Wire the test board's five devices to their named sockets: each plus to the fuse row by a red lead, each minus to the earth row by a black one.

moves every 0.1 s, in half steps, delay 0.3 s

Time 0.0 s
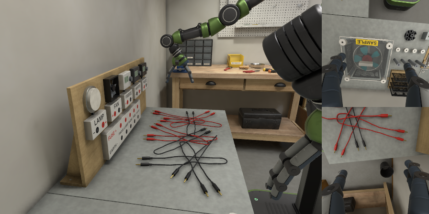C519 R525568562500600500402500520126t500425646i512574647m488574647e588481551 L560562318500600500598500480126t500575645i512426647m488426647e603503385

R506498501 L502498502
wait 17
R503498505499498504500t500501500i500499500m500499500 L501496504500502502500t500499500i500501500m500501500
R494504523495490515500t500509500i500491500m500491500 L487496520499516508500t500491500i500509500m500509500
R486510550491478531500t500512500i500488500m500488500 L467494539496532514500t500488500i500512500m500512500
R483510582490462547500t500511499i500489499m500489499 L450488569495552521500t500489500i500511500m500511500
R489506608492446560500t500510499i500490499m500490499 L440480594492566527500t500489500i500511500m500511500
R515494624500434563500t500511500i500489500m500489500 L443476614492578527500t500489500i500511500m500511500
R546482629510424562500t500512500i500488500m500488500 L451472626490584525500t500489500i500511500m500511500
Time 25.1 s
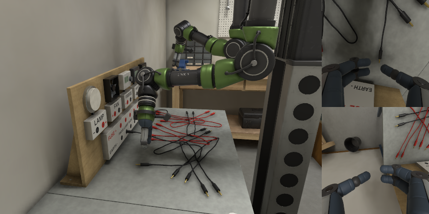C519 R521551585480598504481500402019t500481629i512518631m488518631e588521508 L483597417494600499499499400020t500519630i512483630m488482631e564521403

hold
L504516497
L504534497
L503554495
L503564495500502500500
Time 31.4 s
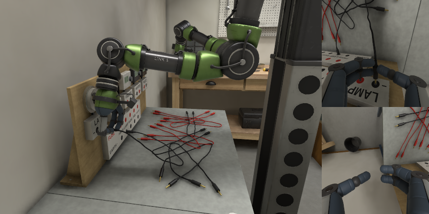C519 R521551585480598504481500402019t500481629i512518631m488518631e588521508 L459573401501596527473526407004t500511627i512490630m488490630e549520403

L494502501
L494500501
L494500501
L492498502
L494498501
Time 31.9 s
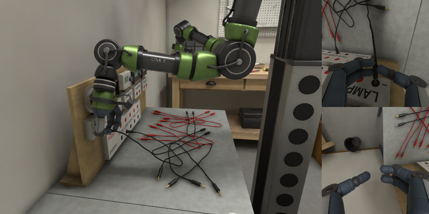C519 R521551585480598504481500402019t500481629i512518631m488518631e588521508 L457574402501596527473526407004t500511627i512490630m488490630e547520403

hold
hold
L498498498
hold
hold
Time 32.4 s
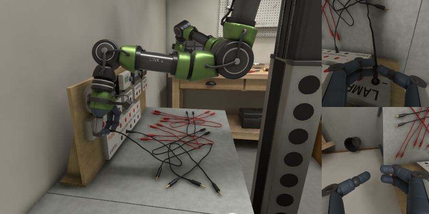C519 R521551585480598504481500402019t500481629i512518631m488518631e588521508 L456574402501596527473526407004t500511627i512490630m488490631e546520404

L498498500m500509495
L496498501t500487492i500511494m500513493
L494496501t500486490i500512493m500514491
L490496500500500502500t500486490
L486496501t500486491m500515491
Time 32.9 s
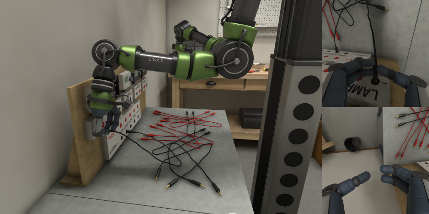C519 R521551585480598504481500402019t500481629i512518631m488518631e588521508 L456575402501596527473526407004t500511627i512490630m488490631e546520404

L484496501501500504500
L484496503
L484496503501500504500t500489494i500510494m500513492
L480496504t500491495i500509495m500512493
L480496504t500494497i500507496m500510494
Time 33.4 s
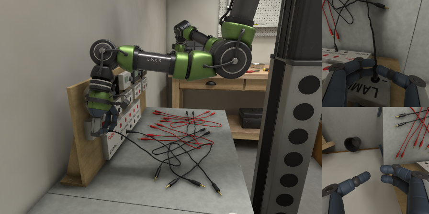C519 R521551585480598504481500402019t500481629i512518631m488518631e588521508 L454574402500596527473526407002t500509626i512491630m488490631e545519404

Lt500496499i500505498m500508496
L486496503t500498501i500503499m500506497
Lt500500501i500502499m500504497
Lm500504498
Lt500499500
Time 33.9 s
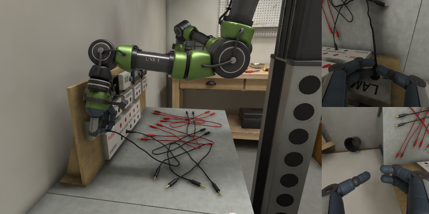C519 R522551585480598504481500402019t500481629i512518631m488518631e588521508 L452574403499596527472526407003t500510627i512490630m488490632e543519404

Lt500498499i500503498m500504498
L496500501t500499500i500502499m500502498
L500502500t500503501i500497499m500497499
Lt500507502i500493500m500493500
L502500500t500508502i500493500m500492500
L507486495t500506502i500494501
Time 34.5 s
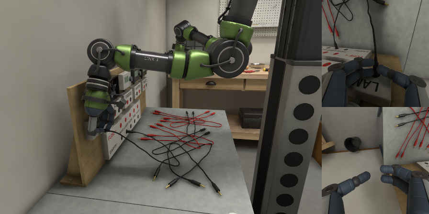C519 R521551585480598504481500402019t500481629i512518631m488518631e588521508 L451574403499596527472526407005t500512628i512489630m488490630e543519404

L515466491i500498500
L525448501498498502500t500501500i500499500
L535436524494496501500
L547448564492494502500
L556470601488492500500
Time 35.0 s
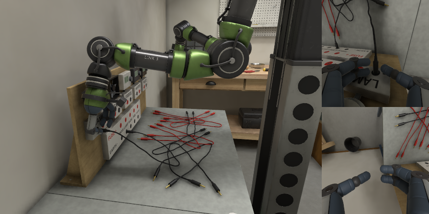C519 R521551585480598504481500402019t500481629i512518631m488518631e588521508 L452570402498596527472525407020t500520630i512482630m488482630e544519404

L563504624486490501500
L564530632486488501500
L564550632486488501500
L564562630486488501500
L561568629486490501500
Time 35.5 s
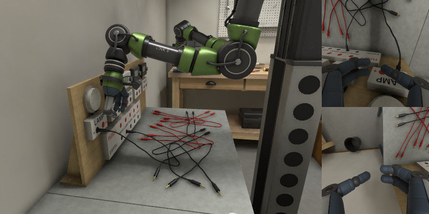C519 R521551585480598504481500402019t500481629i512518631m488518631e588521508 L463566421496598518478517404021t500520630i512482630m488482630e552520406

L561572627488490500500
L561572627488490500500
L561572627488488500500
L558572623488488500500
L555570618488490500500
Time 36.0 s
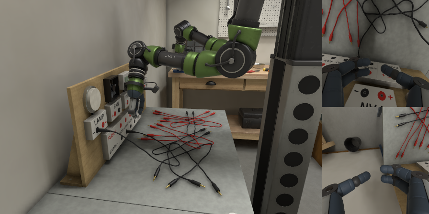C519 R521551585480598504481500402019t500481629i512518631m488518631e588521508 L475579447494600508485507401021t500520630i512482630m488482630e552520411

L547570597490492500500
L536570570490492500500
L522554541494494499500
L512532518
hold
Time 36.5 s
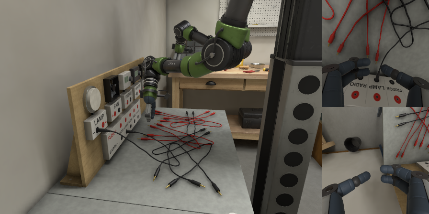C519 R521551585480598504481500402019t500481629i512518631m488518631e588521508 L485594469493600498492497400021t500520630i512482630m488482630e545517425

hold
hold
hold
L500514502
L501530504502498500500
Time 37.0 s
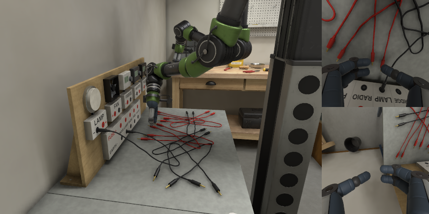C519 R521551585480598504481500402019t500481629i512518631m488518631e588521508 L486598472494600496494496400021t500520630i512482630m488482630e543516428

L502550508502496500500
L502560508
L501560506502496500500
L503554504
L502542502
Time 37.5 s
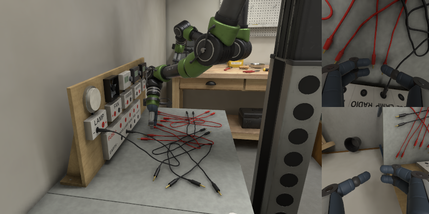C519 R521551585480598504481500402019t500481629i512518631m488518631e588521508 L486605473494600497495497400021t500520630i512482630m488482630e540514431

L504532499
L502524498500500500500
L502518498
hold
L502506498
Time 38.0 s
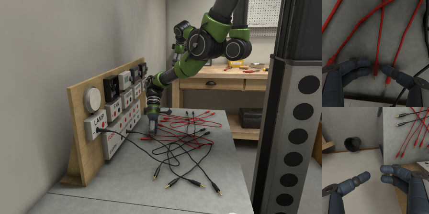C519 R521551585480598504481500402019t500481629i512518631m488518631e588521508 L487614474495600497497497400021t500520630i512482630m488482630e536511437

Lt500500501
Li500500501
Lt500499500m500501499
Lt500497499i500502500m500503499
Lt500494497i500504498m500505498
Lt500491495i500507497m500507497
Lt500492496i500507498m500507497
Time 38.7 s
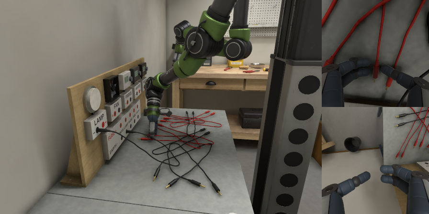C519 R521551585480598504481500402019t500481629i512518631m488518631e588521508 L486615474495600497497497400020t500519628i512482630m488482630e534510438

Lt500494497i500506499
Lt500496499m500505499
Lt500496499i500504500m500505499
Lt500495499
Li500504499m500506498
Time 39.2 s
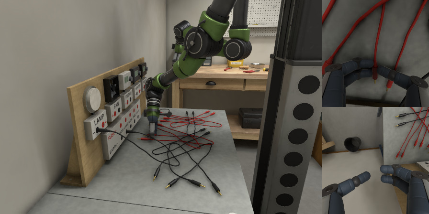C519 R521551585480598504481500402019t500481629i512518631m488518631e588521508 L486616474495600497497497400005t500511624i512489627m488488628e534510438

Lt500494498i500505499
hold
L502500498
Lt500494497i500506498m500507497
hold
hold
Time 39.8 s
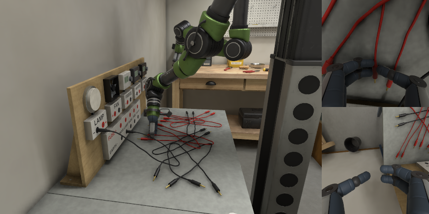C519 R521551585480598504481500402019t500481629i512518631m488518631e588521508 L486615474495600497497497400004t500511626i512490628m488489629e535510438

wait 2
L501482496
L503462495
L507432493498502500500
L516410487496506501500
L526388479499512504500
L535374471503518507500
L542362463511528514500
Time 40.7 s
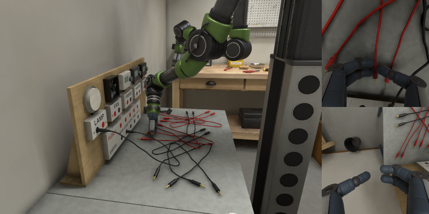C519 R521551585480598504481500402019t500481629i512518631m488518631e588521508 L487609473495600497496497400004t500511626i512490629m488489629e540514432

L545354459514536522500
L541354447511540526500
L530358433505538527500
L503388410491528518500
L474424387479514508500
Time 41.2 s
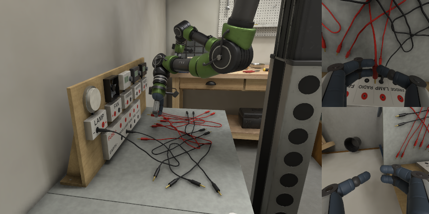C519 R521551585480598504481500402019t500481629i512518631m488518631e588521508 L493583468486599503480500402004t500511626i512490629m488489629e558521411

L448460369469498496500
L435482362467488488500
L428494359468480482500
L426498357469476477500
L424502358474482483500
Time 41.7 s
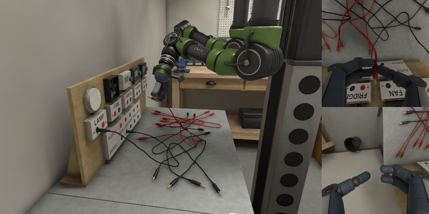C519 R521551585480598504481500402019t500481629i512518631m488518631e588521508 L491565447479598497467490406004t500511626i512490629m488489629e565521402

L421508363480492490500
L419524385487500496500
L422540413492504500500
L433548448
L446548472
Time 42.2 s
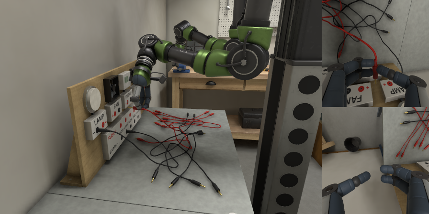C519 R521551585480598504481500402019t500481629i512518631m488518631e588521508 L475565419492597478476477406004t500511626i512490629m488490629e559521406

L465534488
L483518495
hold
hold
hold
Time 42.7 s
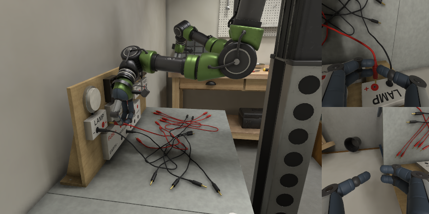C519 R521551585480598504481500402019t500481629i512518631m488518631e588521508 L463574410492597476474474407004t500511626i512490629m488490629e553520408

hold
hold
L500498500500500498500
L496496503497502494500
L494492503497504493500
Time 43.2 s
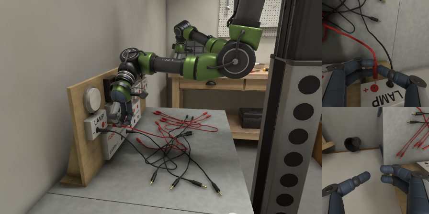C519 R521551585480598504481500402019t500481629i512518631m488518631e588521508 L463574410491597476474474407004t500511626i512490629m488490629e552520408

L493490503496504491500
L491492504
L488496502499502494500
L488500502
L490504500
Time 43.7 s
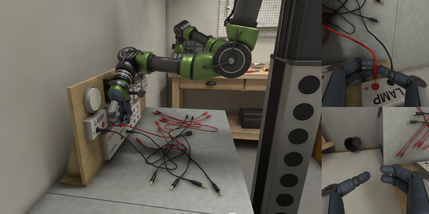C519 R521551585480598504481500402019t500481629i512518631m488518631e588521508 L462573411495596474471474408004t500511626i512490629m488490629e549520409

L492506500
L491506498
L492504500
L494502499
L494500499
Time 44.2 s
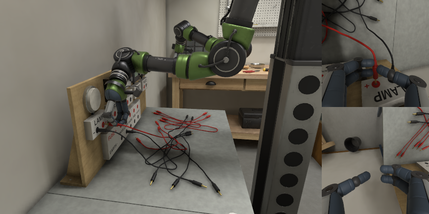C519 R521551585480598504481500402019t500481629i512518631m488518631e588521508 L459574411497596474470474408004t500511626i512490629m488490629e547519410

L494498499
L492498500
L492498502
hold
hold
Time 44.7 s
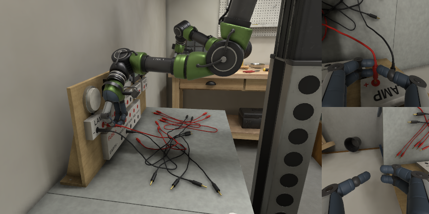C519 R521551585480598504481500402019t500481629i512518631m488518631e588521508 L458574411497596474470474408004t500511626i512490629m488490629e545519411

L502500500
hold
hold
hold
hold
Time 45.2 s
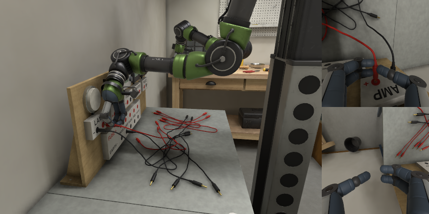C519 R521551585480598504481500402019t500481629i512518631m488518631e588521508 L457575412497596474470474408004t500511626i512490629m488490629e545519411

hold
L500498498t500492496i500507497m500507497
L498496498500500502500t500487492i500511494m500511494
L494494499501500506500t500486491i500512493m500512493
L490494502502502510500m500513493
L486494503502502512500t500489493i500511494m500511494
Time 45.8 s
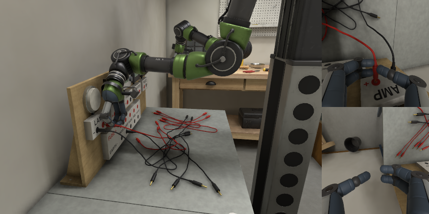C519 R521551585480598504481500402019t500481629i512518631m488518631e588521508 L457575412497596474470474408003t500510626i512490629m488490630e545519411

L482496503505504513500t500492496i500509496m500510495
L484498503505504513500t500494498i500507497m500508496
L484498503503504514500t500496499i500505498m500506497
L482496503t500499500i500504499m500504498
L480498502t500500501i500502499m500503499
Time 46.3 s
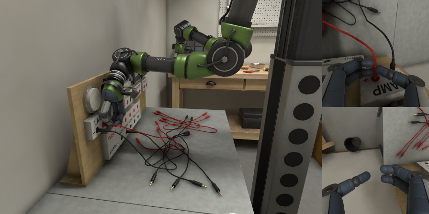C519 R521551585480598504481500402019t500481629i512518631m488518631e588521508 L455574412490596476471474408002t500509626i512489630m488489631e546519410

L480498502
Lt500499500i500504498m500503498
hold
hold
hold
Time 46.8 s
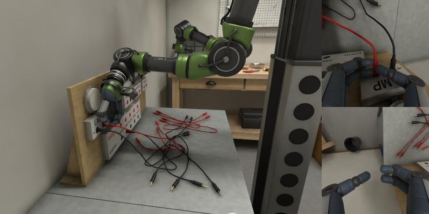C519 R521551585480598504481500402019t500481629i512518631m488518631e588521508 L453574413485596476471473408004t500510627i512488631m488490631e546519410

L499500496t500498499i500505498m500504498
L502500498
L504500497t500496498i500506497
L506500497i500507497m500505497
L507500495
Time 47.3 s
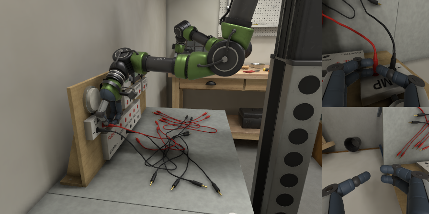C519 R521551585480598504481500402019t500481629i512518631m488518631e588521508 L453574413485596476471473408004t500510627i512488631m488489631e546519410

L509502494t500495497m500506497
hold
Lt500494496i500508496m500507496
hold
Lt500493496
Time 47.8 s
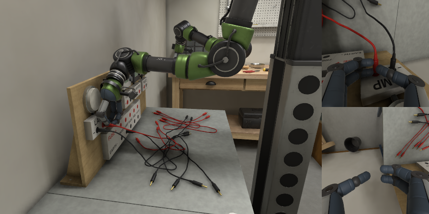C519 R521551585480598504481500402019t500481629i512518631m488518631e588521508 L453574413485596476471473408003t500510627i512488631m488490630e547519410

hold
Lt500492495i500509495m500508496
hold
Lt500491494i500510495m500509495
Lt500495497i500505497m500505497
L504502497t500500501i500501500m500501500
L502502498t500502500i500498500m500498500
Lt500503500i500497500m500497500
L505502495503498504500t500504500i500496500m500495500
L513502495503494507500t500507501i500495500m500494500
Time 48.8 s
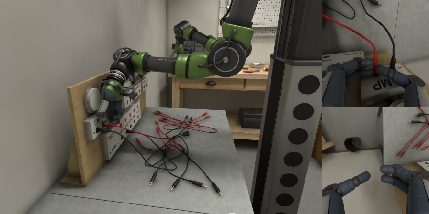C519 R521551585480598504481500402019t500481629i512518631m488518631e588521508 L453574413485596476471473408005t500510627i512488631m488489631e547519410

L519502494507488513500i500495500m500495500
L526502495507486515500t500504501
L524500495505486513500t500502501i500499499
Li500501500
L508498498501496504500t500501501i500501500
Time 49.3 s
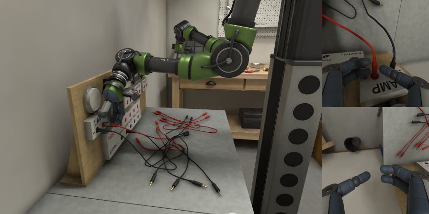C519 R521551585480598504481500402019t500481629i512518631m488518631e588521508 L455574412481596478477474406019t500518628i512481631m488483631e550520409

hold
hold
L494504499
L488508500
L488508502
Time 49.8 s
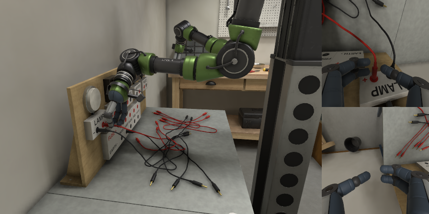C519 R521551585480598504481500402019t500481629i512518631m488518631e588521508 L457574412478595478482474405020t500519629i512482631m488482631e552520408

L492504502
hold
hold
hold
Lt500496500i500504500m500504500
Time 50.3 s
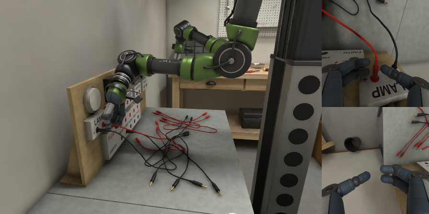C519 R521551585480598504481500402019t500481629i512518631m488518631e588521508 L455575412478595478482474405020t500519629i512482631m488482631e550520409

Lt500495500i500505500m500505500
Lt500495500i500505500m500505500
Lt500495500i500505500m500505500
Lt500499500i500505500m500505500
Lt500501500i500505500m500501500
Li500505500
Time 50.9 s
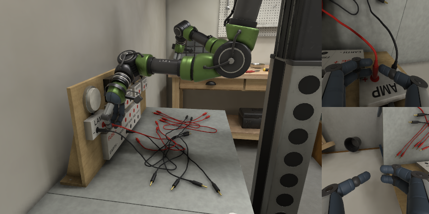C519 R521551585480598504481500402019t500481629i512518631m488518631e588521508 L455575412478595478482474405009t500514630i512487631m488487631e550520409

Lt500493496i500503497m500505497
Lt500487492i500506495m500509495
Lt500487492i500506495
Lt500489494i500507496
Lm500509495
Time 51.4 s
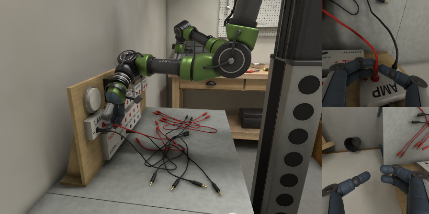C519 R521551585480598504481500402019t500481629i512518631m488518631e588521508 L455575412478595478482474405006t500512629i512491630m488489630e550520409

Lt500490494
Li500508496
Lt500489493m500510495
hold
Li500508495
L504498499t500488493i500509495
L506496499500498502500
L506494499t500488492m500511494
Lt500487491i500510494m500512493
Lt500486491
